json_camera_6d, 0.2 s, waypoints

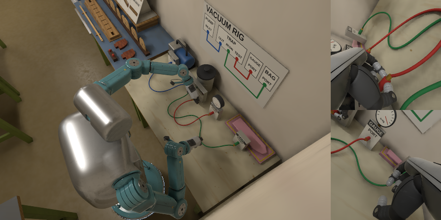R 153 197 1128, 17 43 89, 85 -51 9, 14, tips 17 26 106, 17 68 108, 6 43 74. L 185 -66 1343, 23 39 89, -51 -73 45, 4, tips 17 -33 106, 19 -59 108, 7 -44 66. Base. Camera 1179, -6 -49 -87
{"right": {"position": [0.153, 0.197, 1.128], "rotation": [-0.494, -0.742, 0.454, 0.854, -0.513, 0.090], "gripper": 0.014, "thumb": [0.017, 0.026, 0.106], "index": [0.017, 0.068, 0.108], "middle": [0.006, 0.043, 0.074]}, "left": {"position": [0.185, -0.066, 1.343], "rotation": [-0.832, 0.554, -0.029, -0.505, -0.734, 0.454], "gripper": 0.004, "thumb": [0.017, -0.033, 0.106], "index": [0.019, -0.059, 0.108], "middle": [0.007, -0.044, 0.066]}, "base": [0.000, 0.000, 0.000]}

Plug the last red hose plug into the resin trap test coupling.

{"right": {"position": [0.153, 0.196, 1.128], "rotation": [-0.495, -0.740, 0.455, 0.853, -0.514, 0.093], "gripper": 0.015, "thumb": [0.017, 0.027, 0.107], "index": [0.018, 0.068, 0.108], "middle": [0.006, 0.043, 0.073]}, "left": {"position": [0.187, -0.068, 1.344], "rotation": [-0.834, 0.551, -0.028, -0.503, -0.738, 0.451], "gripper": 0.002, "thumb": [0.017, -0.034, 0.105], "index": [0.018, -0.056, 0.107], "middle": [0.007, -0.044, 0.066]}, "base": [0.000, 0.000, 0.000]}
